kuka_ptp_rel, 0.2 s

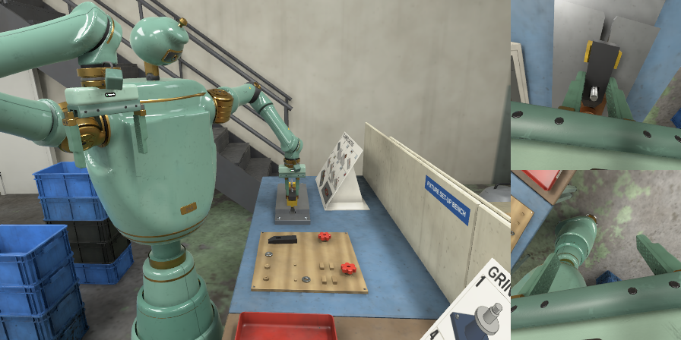R joints 141 65 -106 122 -105 129 -168, 328 -291 451, 0 0 -100, 0 -100 0, 110. L joints 74 113 -118 114 90 -51 -38, 145 554 73, 0 0 -100, -82 -57 0, 30. Torso joints 401. Base. Camera 925 -584 588, -63 73 -28, 76 64 -4

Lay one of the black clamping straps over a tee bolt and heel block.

L: PTP_REL {A1 -0.05, A2 -0.60, A3 -0.78, A4 -0.35, A5 -0.73, A6 0.97, A7 0.25}
L: GRIP(19.5)
